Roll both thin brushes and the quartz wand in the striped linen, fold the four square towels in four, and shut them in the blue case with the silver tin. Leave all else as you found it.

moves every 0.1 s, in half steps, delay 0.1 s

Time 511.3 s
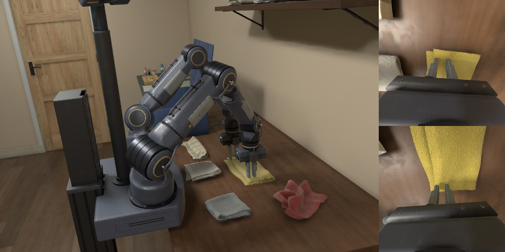C520 R552669559500600500598500521014e520553516 L540672611500600500598500521027e501546596

R534456438 L509468479
R537464433500500500505 L511478470500500498521
R539468432 L513488464501500496500
R538470430500500500505 L515494461501500496519
R537468433 L513496462501500496500
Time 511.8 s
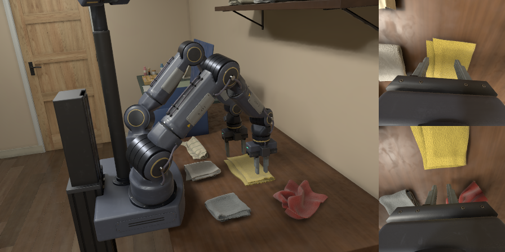C520 R561658544500600500598500521024e521547502 L543666605501600500598498521064e499542592

R537466433 L515496461501500496518
R533462436 L513498462501500496500
R531456436 L513500462501500496513
R528452439 L513504464501500496500
R528452441500500500504 L512508466501500496500
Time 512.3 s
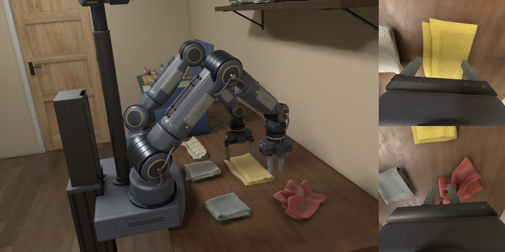C520 R570649527500600500598500521029e520542489 L547665595505600501598495521108e500542585

R524458448 L510514473
R518466458 L508516482
R515474469 L505516488
R511480477498500500504 L502512493
R503490489498500500497 L499506496
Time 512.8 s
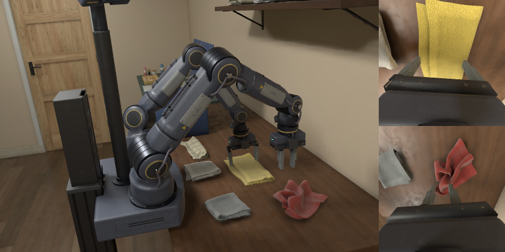C520 R576639514500600501598500521033e518540480 L549669589507600502598493521108e503545580

R499496496
hold
R498498500500500500507 L498498500
hold
hold
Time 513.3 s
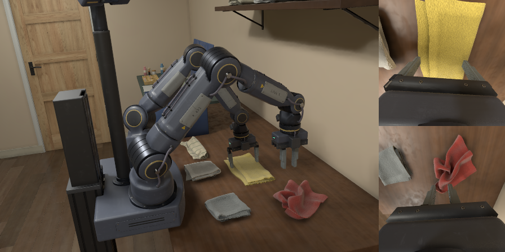C520 R577637513499600500598501521030e518539479 L550670588507600502598493521108e503545580

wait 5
R498500500
L498500500
hold
R498498500
L498498500
hold
L498500500
L498504500
L498506500
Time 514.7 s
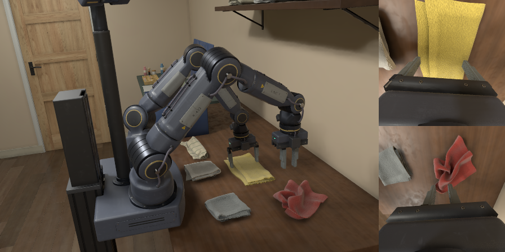C520 R577638513499600500598501521030e518539480 L550670589507600502598493521108e503545580

L498504500
L498504500
L498504499
L498504499
L498504500
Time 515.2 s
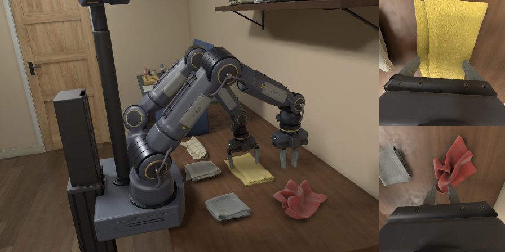C520 R577638513499600500598501521030e518539480 L549672589507600502598493521108e504546580

L498506500
L500506500
L498504500
L498504500
L498504499
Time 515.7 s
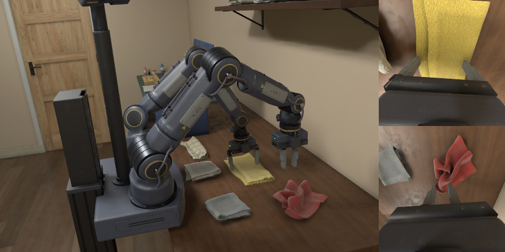C520 R577638513499600500598501521030e518539480 L550673589507600502598493521108e505547580

L498506499
L498504500
L498504500
L498504500
L498506500
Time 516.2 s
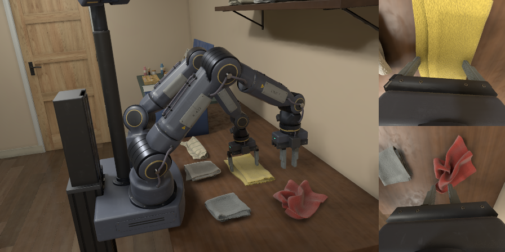C520 R577638513499600500598501521030e518539480 L549675589507600502598493521107e506548580

L498498500
hold
hold
hold
hold
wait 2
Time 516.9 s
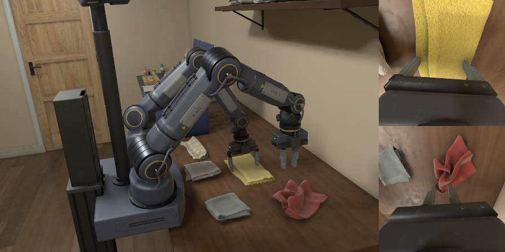C520 R577638513499600500598501521030e518540480 L549674589507600502598493521107e506548581

L500500500
L500500500500500498497
L498500499
L496500499500500500495
hold
L498502500500500498497
L496500499
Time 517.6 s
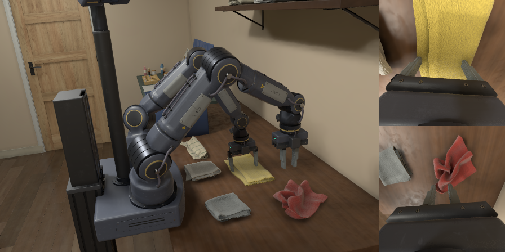C520 R577638513499600500598501521030e518539480 L549675589506600502598493521100e506548581

L496500499502500500497
L496502499502500500500
L496500499
hold
L496500499500500498497
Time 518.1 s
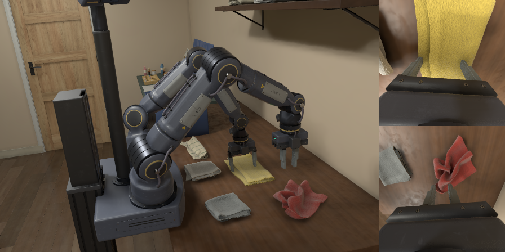C520 R577638513499600500598501521030e518539480 L548675588507600502598493521096e506548580

L496502501
L496500501500500500497
L494500500
L496500499500500500497
L496502499
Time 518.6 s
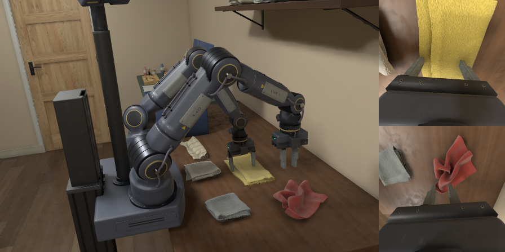C520 R577638513499600500598501521030e518540480 L548675588506600502598493521087e506548580

hold
L496500499
hold
hold
L498502500500500498505
hold
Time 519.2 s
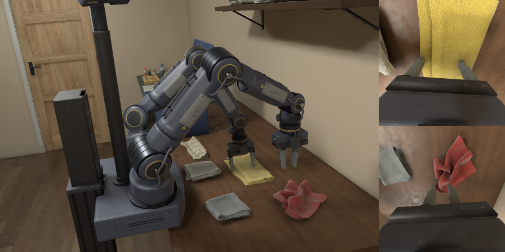C520 R577638513499600500598501521030e518539480 L547675588507600502598493521087e505548580

L498500500
hold
L498502500502500500497
hold
hold
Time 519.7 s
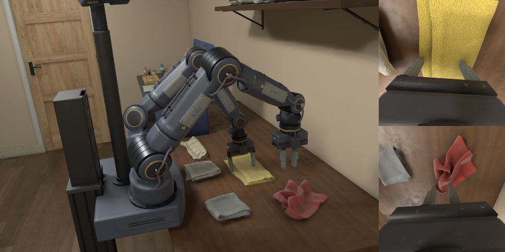C520 R577638513499600500598501521030e518540480 L547675588507600502598493521092e505548580

hold
L500486500500500498500
L500474500
L500462500500504498500
L502458500500510498500
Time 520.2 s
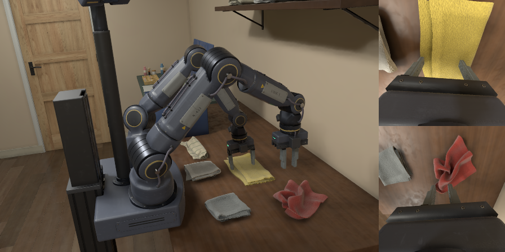C520 R577638513499600500598501521030e518540480 L547672588507600502598493521089e504546580

L504468501500520498503
L506486500502528500495
L506496500502532501500
L504498499500532502493
L504498501500532502500
